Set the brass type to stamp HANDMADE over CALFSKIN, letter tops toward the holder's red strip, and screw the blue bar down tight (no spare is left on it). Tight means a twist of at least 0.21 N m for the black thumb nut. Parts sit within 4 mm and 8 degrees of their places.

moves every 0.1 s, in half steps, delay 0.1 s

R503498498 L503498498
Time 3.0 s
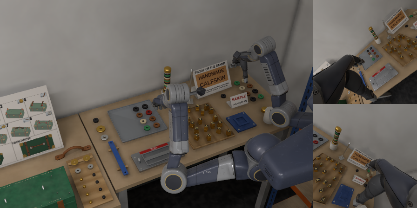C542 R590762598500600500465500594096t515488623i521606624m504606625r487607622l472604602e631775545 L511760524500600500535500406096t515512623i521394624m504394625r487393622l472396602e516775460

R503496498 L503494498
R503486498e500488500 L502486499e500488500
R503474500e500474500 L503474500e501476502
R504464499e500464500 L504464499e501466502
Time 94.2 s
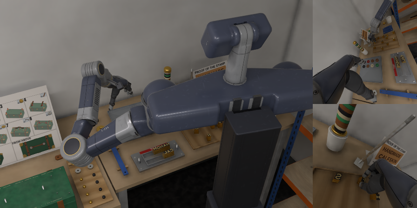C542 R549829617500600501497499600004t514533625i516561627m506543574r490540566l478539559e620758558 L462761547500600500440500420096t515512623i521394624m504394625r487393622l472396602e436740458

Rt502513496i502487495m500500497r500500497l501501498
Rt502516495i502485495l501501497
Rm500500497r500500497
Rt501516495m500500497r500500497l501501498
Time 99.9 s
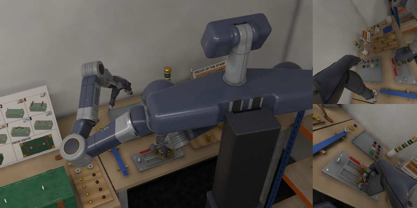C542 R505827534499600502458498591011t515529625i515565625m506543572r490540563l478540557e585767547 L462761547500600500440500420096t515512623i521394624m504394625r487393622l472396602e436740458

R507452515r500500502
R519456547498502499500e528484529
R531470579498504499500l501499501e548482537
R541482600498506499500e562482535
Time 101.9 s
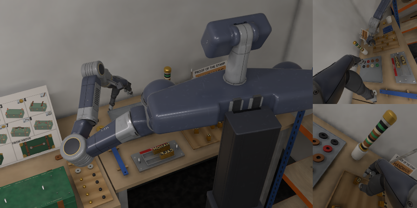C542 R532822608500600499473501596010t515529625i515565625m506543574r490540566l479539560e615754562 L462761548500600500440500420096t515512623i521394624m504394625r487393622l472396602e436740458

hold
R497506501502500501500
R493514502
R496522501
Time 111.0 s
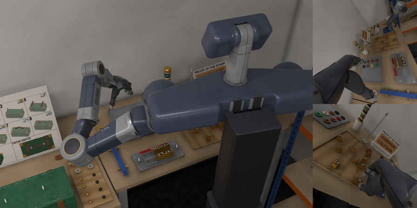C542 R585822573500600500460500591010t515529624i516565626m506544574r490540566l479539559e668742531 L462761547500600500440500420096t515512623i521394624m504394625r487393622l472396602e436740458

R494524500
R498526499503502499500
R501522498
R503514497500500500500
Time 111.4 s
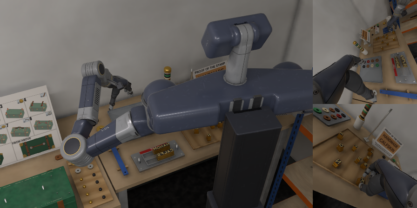C542 R584827573500600501460500592010t515529624i516565626m506544574r490540566l479539559e666746530 L462761548500600500440500420096t515512623i521394624m504394625r487393622l472396602e436740458

R501506498
hold
hold
R503500499
Rt500504500i500495500
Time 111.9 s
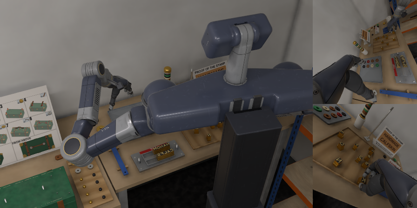C542 R584829573500600500460500592010t515529624i516565626m506544574r490540566l479539559e665747530 L462761548500600500440500420096t515512623i521394624m504394625r487393622l472396602e436740458

Ri500494500
Rt500504500i500494500
Rt500504500i500498500
Rt500504499i501494498m500500499r500500499
Rt501509497i502489496m500500497r500500497l500500498
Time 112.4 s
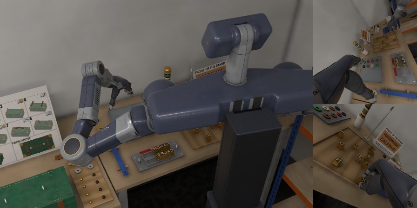C542 R584829573500600500460500592005t515532625i515561626m506544574r490540566l479539559e665747529 L462761548500600500440500420096t515512623i521394624m504394625r487393622l472396602e436740458

Rt501514495i503485494
Rm500500497r500500497l501500497
R501494498t501515495m500500497r500500497
R501472498m500500497l501501497e505482510
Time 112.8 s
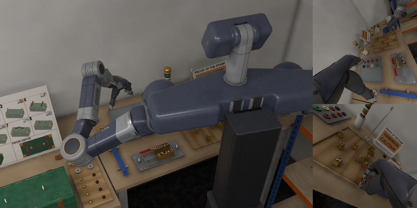C542 R584829573500600500460500592003t515533624i517559625m506544572r490540563l479539557e665747529 L462761548500600500440500420096t515512623i521394624m504394625r487393622l472396602e436740458

R496450501m500500497r500500497e508470520
R468444512e488484540
R435454521t502513496m500500497r499500497l500500498e461506560
R403470522500498500500e431532573
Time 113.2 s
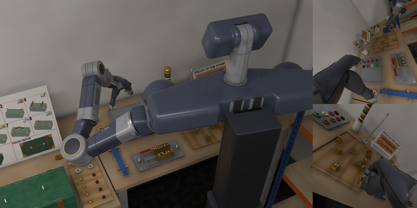C542 R581820575500600500460500592003t515533624i517559625m506544568r491540560l479540554e665744534 L462761547500600500440500420096t515512623i521394624m504394625r487393622l472396602e436740458

R382484515m500500497r500501497l500500498e408550571
R373492499500498500500e393556561
R375492482t502514496m500500497l500501499e386552550
R379492463502498501500e385548537
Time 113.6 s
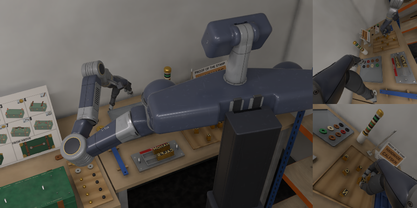C542 R557816578500600500459500591003t515533624i517559625m506544565r490541557l479540552e646753549 L462761548500600500440500420096t515512623i521394624m504394625r487393622l472396602e436740458

R383494447m500501498r499501499l500501499e384542526
R390494435502498501500e384534516
R395494426e385528505
R402494418501496503500e386522497
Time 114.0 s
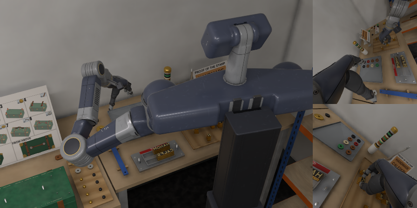C542 R531815567501600500458500591004t515533624i517559625m506545563r490542556l478541551e621762555 L462761547500600500440500420096t515512623i521394624m504394625r487393622l472396602e436740458

R408496407e389516490
R414496403e388510481
R420498399500498500500e391504473
R427502401e399500468
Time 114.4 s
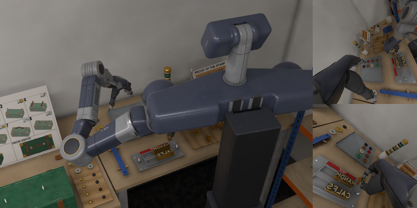C542 R511814548500600500457500590004t515533624i517559625m506545563r490542556l478541551e596765553 L462761548500600500440500420096t515512623i521394624m504394625r487393622l472396602e436740458

R438506412499498502500e412498466
R460522439t503514496i501487496r500501499l500501500e447502470
R482540468e478506477
R498544489e498510487
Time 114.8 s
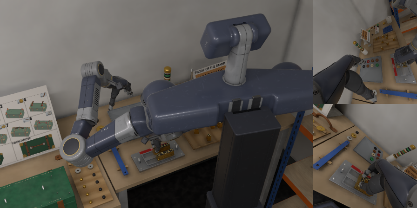C542 R497817531500600500456500590004t516533624i517559625m506545563r490542556l478541551e578766545 L462761547500600500440500420096t515512623i521394624m504394625r487393622l472396602e436740458

R505538498e505510493
R506520500
hold
hold
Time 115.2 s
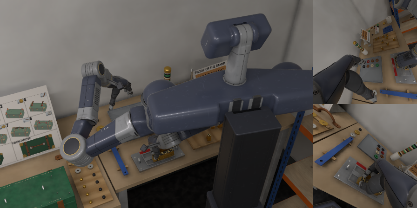C542 R497825529500600500456500590003t517534624i516560626m506545562r490543556l478542551e578767543 L462761548500600500440500420096t515512623i521394624m504394625r487393622l472396602e436740459

R503498499502498501500
R506500500504490499500
R509500503506484500500
R508502503506488502500
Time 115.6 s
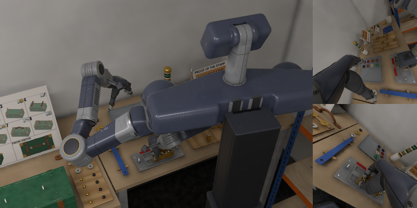C542 R497825529500600501453499588003t517534624i516560626m506545562r490543556l478542551e579767544 L462761547500600500440500420096t515512623i521394624m504394625r487393622l472396602e436740458

R506506500
R503508497
R503508499t500513496i502485495
hold
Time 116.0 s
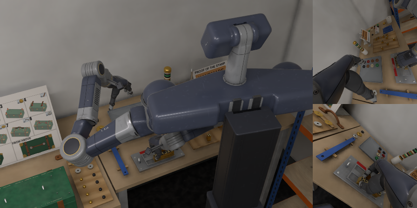C542 R498826530499600504448496585003t517534624i516560626m506545562r490543556l478542551e581768544 L462761548500600500440500420096t515512623i521394624m504394625r487393622l472396602e436740458

hold
hold
Rt500507498i501492498
Rt500501500i500499500
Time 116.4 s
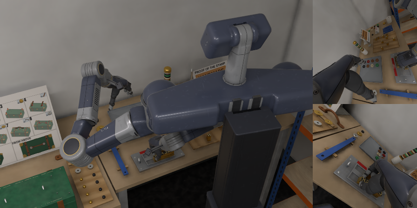C542 R498827530499600504448496585004t516534624i516559626m506545562r490543556l478542551e581768544 L462761547500600500440500420096t515512623i521394624m504394625r487393622l472396602e436740458

Rt500499500i500501500
Rt500497500i500502500
Rt500496500i499503500
Ri499503500
